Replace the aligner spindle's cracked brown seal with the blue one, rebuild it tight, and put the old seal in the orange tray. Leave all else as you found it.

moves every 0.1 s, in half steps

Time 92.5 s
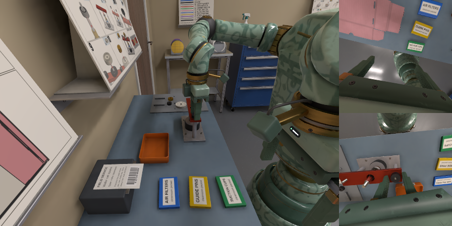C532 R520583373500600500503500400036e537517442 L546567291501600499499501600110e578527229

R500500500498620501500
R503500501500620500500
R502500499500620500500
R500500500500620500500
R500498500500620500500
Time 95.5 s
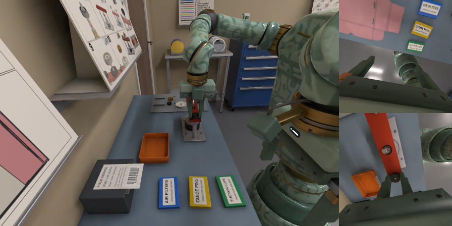C532 R520583373500600500600500506025e538511441 L546567291501600499499501600110e578527229

R501498502503380501500
R501498502502380499500
R501498502500380500500
R501498502502380499500
R500498500503378501500
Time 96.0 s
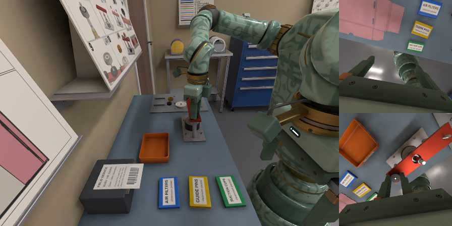C532 R520583373500600500538500592025e538508440 L546567291501600499499501600110e578527229

R500498500503380501500
R500498500502406499500
R500498500502454499500
hold
hold
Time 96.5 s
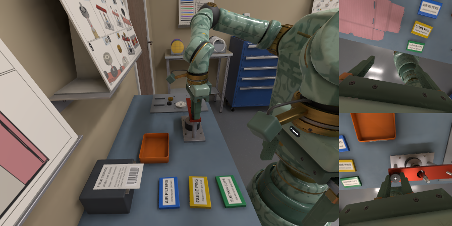C532 R520583373500600500485500599025e539506439 L546567291501600499499501600110e578527229

R500498500501500502515
R500498500501500502511
hold
hold
R503500501500508500500
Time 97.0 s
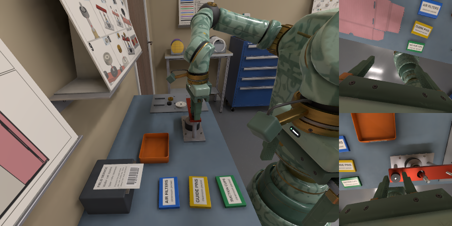C532 R520583373499600500486500599036e539506439 L546567291501600499499501600110e578527229

R503500501500550500500
R500500500500594500500
R500498500498616501500
R502498499498620501500
R503500501498620501500
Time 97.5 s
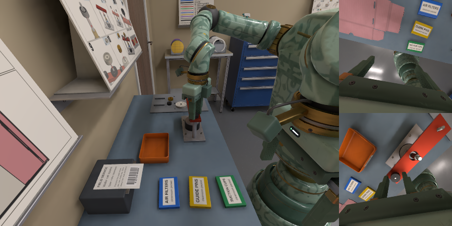C532 R520583373500600500569500572036e538508440 L546567291501600499499501600110e578527229

R500500500498620501500
R500500500498620501500
R501500502498620501500
R503498501498620501500
R500498500498620501500
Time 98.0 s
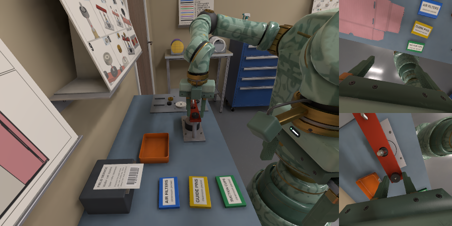C532 R520583373500600500595500469036e538512441 L546567291501600499499501600110e578527229

R502500499497620499500
R500500500500620500500
R503500501500620500500
R500500500498620501500
R500500500498620501500
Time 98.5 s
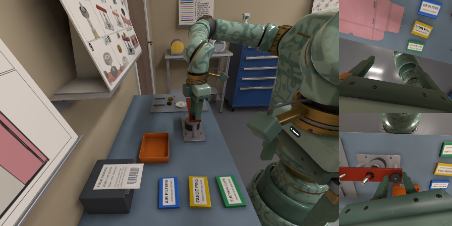C532 R520583373500600500514500401036e537517442 L546567291501600499499501600110e578527229

R500500500500620500500
R502498499500620500500
R503500501500620500500e498512501
R501500502500620500500
R500500500498620501500
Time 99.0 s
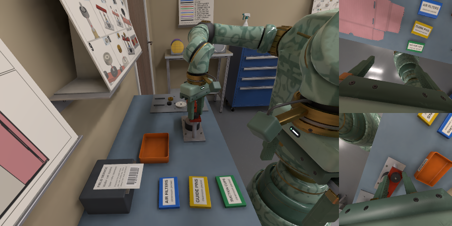C532 R520583373500600500417500444036e536521443 L546567291501600499499501600110e578527229

R500498500498620501500
R503500501500620500500
R502500499500620500500
R502500499498612501484
R500500500500572500500
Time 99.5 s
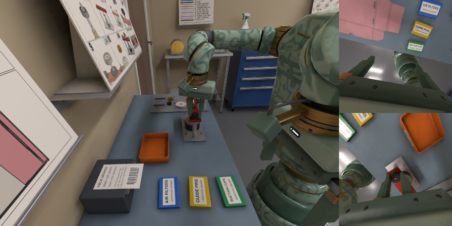C532 R520583373500600500410500544025e536528443 L546567291501600499499501600110e578527229

R500498500500526500500
hold
R500498500500490500493
R500498500500450500504
R500498500500406500500
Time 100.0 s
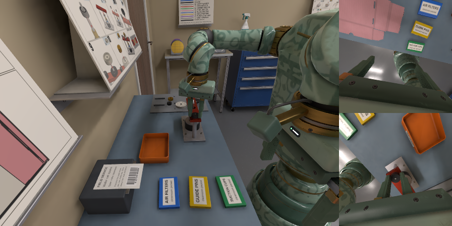C532 R520583373500600500403500526025e536528443 L546567291501600499499501600110e578527229

R500498500502384499500
R501498502502380499500
R501498502502380499500
R500498500502380499500
R500498500502380499500
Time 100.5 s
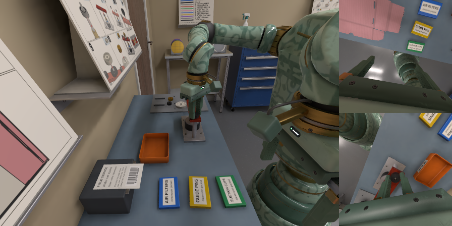C532 R520583373500600500434500425025e536521443 L546567291501600499499501600110e578527229

R500498500501380502500
R501498502501380502500
R501498502503380501500
R502498499502380499500
R502498499502380499500
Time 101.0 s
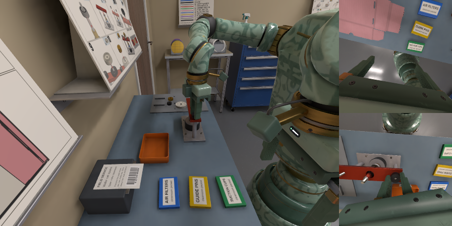C532 R520583373500600500539500408025e537516442 L546567291501600499499501600110e578527229

R502498499503380501500
R501498502501378502500
R503498501502378499500
R502498499502380499500
R502498499502380499500
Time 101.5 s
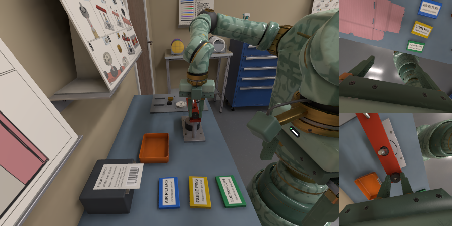C532 R520583373500600500600500495025e538511441 L546567291501600499499501600110e578527229

R502498499500380500500
R502498499500380500500
R502498499500378500500
R503498501502378499500
R502498499503380501500
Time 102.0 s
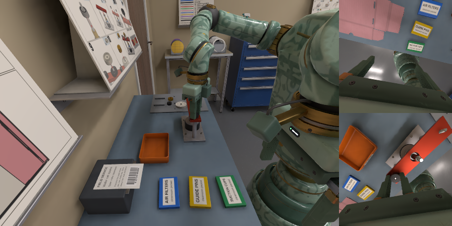C532 R520583373500600500548500588025e538508440 L546567291501600499499501600110e578527229

R502498499503380501500
R502498499502388499500
R502498499502430499500
R502498499502474499500
hold
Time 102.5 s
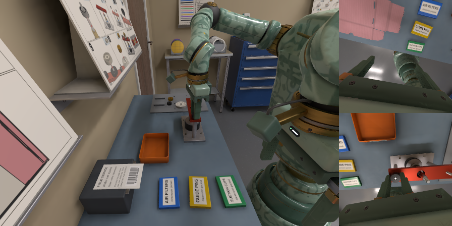C532 R520583373500600500485500599025e539506439 L546567291501600499499501600110e578527229

hold
R502498499500500500514
R502498499500500500511
hold
hold
